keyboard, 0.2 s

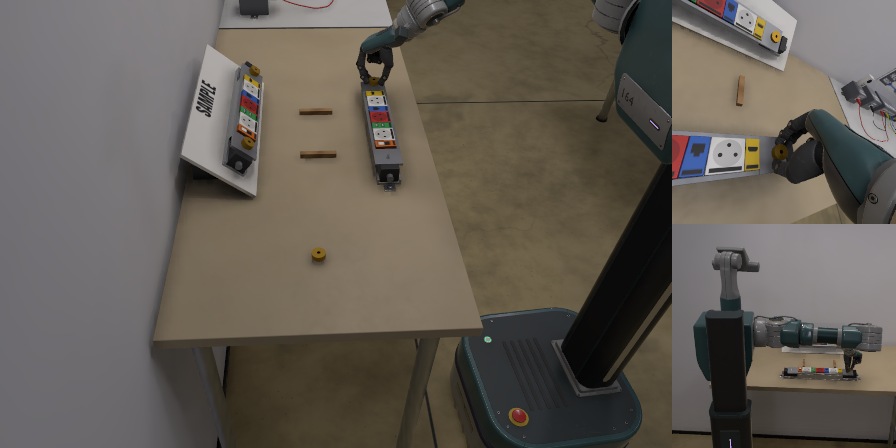R 106 686 1202, 0 100 -1, -90 0 43, 20, tips 14 28 125, 24 63 126, 7 63 126, -10 40 65, -21 39 59. Base. Camera 744, 1 70 71, 100 -2 0

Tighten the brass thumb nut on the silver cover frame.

> e20 x18 thumb 3 23 -10 index -1 -10 -5 middle -1 -10 -5 ring 0 0 -3 little 0 0 -2
